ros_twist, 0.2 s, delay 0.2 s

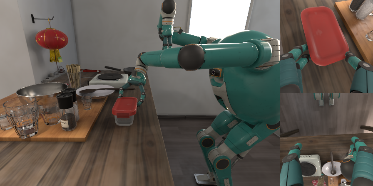R 438 -24 260, 0 0 -100, 0 100 0, 126, tips 0 -75 146, 12 74 147, -12 74 147. L 632 192 58, 31 56 -77, 91 -40 8, 80, tips 0 53 145, 12 -52 147, -12 -36 147. Camera 593 879 345, -1 -94 -34, -100 1 1

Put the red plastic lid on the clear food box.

right_twist: {linear: {x: 0.000, y: 0.000, z: 0.000}, angular: {x: 0.00, y: 0.00, z: 0.00}}
right_gripper: {position: 0.126}
right_thumb: {thumb_x: 0.000, thumb_y: 0.000, thumb_z: 0.000}
right_index: {index_x: 0.000, index_y: 0.000, index_z: 0.000}
right_middle: {middle_x: 0.000, middle_y: 0.000, middle_z: 0.000}
left_twist: {linear: {x: 0.000, y: 0.000, z: 0.000}, angular: {x: 0.00, y: 0.00, z: 0.00}}
left_gripper: {position: 0.095}
left_thumb: {thumb_x: 0.000, thumb_y: 0.034, thumb_z: -0.001}
left_index: {index_x: 0.000, index_y: -0.035, index_z: 0.000}
left_middle: {middle_x: 0.000, middle_y: -0.060, middle_z: 0.000}
